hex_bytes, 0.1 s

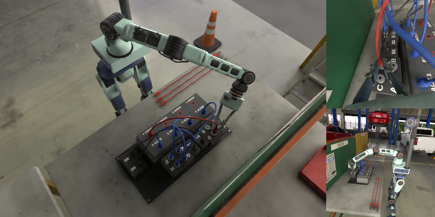R 258 986 452, -41 67 -62, -84 0 55, 16. Base. Camera 1161, -1 87 50, 100 1 0

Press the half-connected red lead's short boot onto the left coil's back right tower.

7EE800810800800800F1A800800800
